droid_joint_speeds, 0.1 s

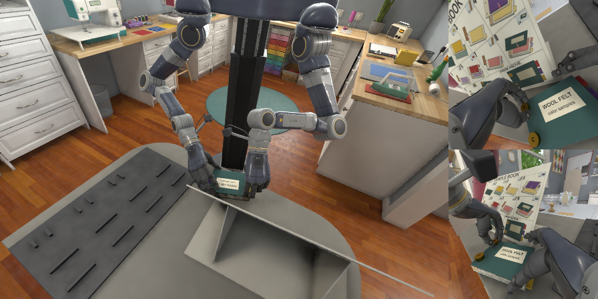R joints 87 39 -125 105 26 -14 52, 439 -48 41, 17 71 -69, 96 3 27, 96, tips 15 -13 122, 21 107 124, 4 108 125, -13 108 121, -28 103 103. L joints 32 41 -86 102 8 -87 65, 471 60 41, 0 0 -100, -100 -9 0, 13, tips 16 -33 124, 23 -61 125, 7 -61 125, -10 -40 64, -21 -39 58. Torso joints 522. Base. Camera 883 -4 597, -73 -5 -69, -13 99 7

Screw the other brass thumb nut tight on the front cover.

[-0.01, 0.01, 0.01, 0.01, 0.01, -0.01, 0.00, 0.00, 0.000, 0.000, 0.000, 0.000, 0.000, 0.000, 0.000, 0.000, 0.000, 0.000, 0.000, 0.000, 0.000, 0.000, 0.000, 0.61, 0.50, -0.31, -0.06, 1.35, 1.28, -1.91, 1.00, 0.002, -0.012, -0.004, 0.000, 0.000, 0.000, 0.000, 0.000, 0.000, 0.000, 0.000, -0.017, 0.008, -0.006, -0.017, -0.004, 0.000, 0.000, 0.00]
